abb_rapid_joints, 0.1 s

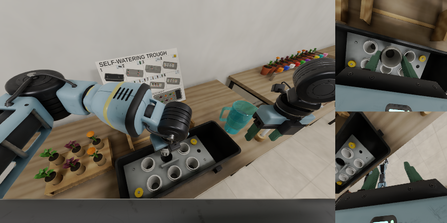R joints 117 70 -94 130 98 -93 60, 350 -304 1072, 1 0 -100, 0 -100 0, 69. L joints 106 11 -97 115 -104 94 -49, 364 7 994, 24 12 -96, 44 -90 0, 56. Torso joints 487. Base. Head 0 46. Camera 133 -1 1412, 70 0 -72, 0 -100 0
T_ROB_R: MoveAbsJ [117.1,69.7,-93.7,129.6,98.1,-93.2,60.1], vmax, fine, tool0;
T_ROB_R: g_MoveTo 69.2;
T_ROB_L: MoveAbsJ [105.7,10.7,-97.2,115.1,-103.7,93.6,-49.2], vmax, fine, tool0;
T_ROB_L: g_MoveTo 56.3;
Set_torso [487.5];
Set_base [0.0,0.0,0.0];
Set_head [0.0,45.8];

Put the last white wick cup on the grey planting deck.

T_ROB_R: MoveAbsJ [117.1,69.8,-93.7,129.6,98.1,-93.2,60.0], vmax, fine, tool0;
T_ROB_L: MoveAbsJ [103.5,10.3,-99.5,114.7,-107.0,91.9,-48.6], vmax, fine, tool0;
T_ROB_L: g_MoveTo 46.3;
Set_base [0.1,0.0,0.0];
